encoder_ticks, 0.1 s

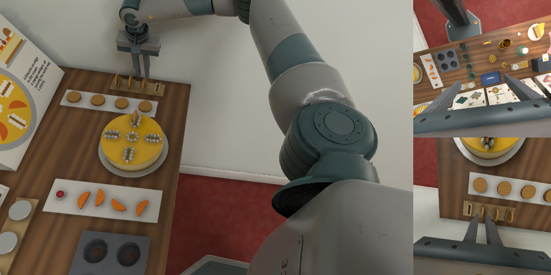R joints 83 78 -104 80 -94 69 -92, 511 -701 87, 1 -10 -100, 100 10 0, 19. L joints 96 43 -62 119 -69 115 -98, 476 214 433, 0 0 -100, 0 100 0, 128. Torso joints 775. Base. Camera 245 -4 801, -1 -56 -83, -98 -17 13
2987,2934,868,2957,979,2829,1006,19,3141,2535,1339,3405,1262,3354,936,128,775,0,0,2048

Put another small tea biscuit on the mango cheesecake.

2965,2925,862,2945,977,2799,1007,19,3141,2535,1338,3405,1262,3354,936,128,775,0,0,2048
